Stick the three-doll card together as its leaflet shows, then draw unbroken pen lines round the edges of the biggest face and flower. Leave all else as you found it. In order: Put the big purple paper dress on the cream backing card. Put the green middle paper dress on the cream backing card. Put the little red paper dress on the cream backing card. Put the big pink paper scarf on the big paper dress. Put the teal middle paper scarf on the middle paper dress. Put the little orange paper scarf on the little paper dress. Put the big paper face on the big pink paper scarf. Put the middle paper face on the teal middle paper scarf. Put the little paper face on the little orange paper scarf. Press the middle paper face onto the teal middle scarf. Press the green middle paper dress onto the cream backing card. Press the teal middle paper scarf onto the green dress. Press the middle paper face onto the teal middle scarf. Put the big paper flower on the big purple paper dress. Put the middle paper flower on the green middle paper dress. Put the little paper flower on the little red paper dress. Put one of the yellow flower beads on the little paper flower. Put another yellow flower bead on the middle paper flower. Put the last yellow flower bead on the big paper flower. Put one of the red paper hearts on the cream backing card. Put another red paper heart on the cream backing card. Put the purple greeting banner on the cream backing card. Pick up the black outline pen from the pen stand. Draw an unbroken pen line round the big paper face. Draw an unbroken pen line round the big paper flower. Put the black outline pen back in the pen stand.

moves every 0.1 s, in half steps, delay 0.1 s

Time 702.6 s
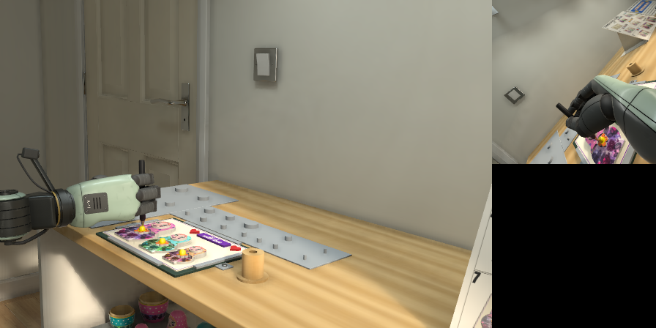C510 R449556509528509596596488473005t520543648i527568649m505566650r484563645e325558492

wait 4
R497500501
hold
R497500501
R499502502
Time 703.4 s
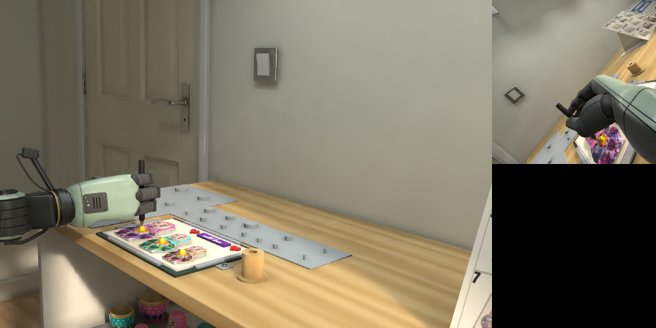C510 R449556509528509596596488473005t520543648i527568649m505566650r484563645e324558492

R499502502
R496502503
hold
R497502501
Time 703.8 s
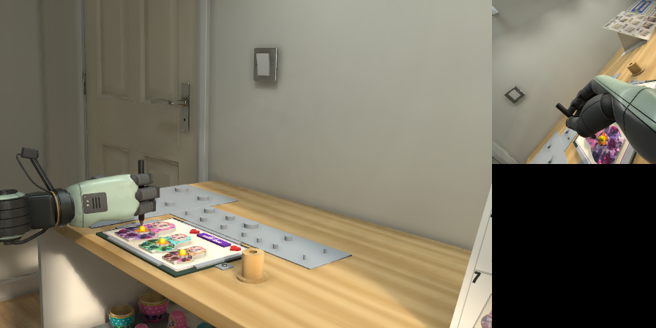C510 R448556509528509596596488473005t520543648i527568649m505567650r484563645e324558492

R496502500
hold
hold
hold
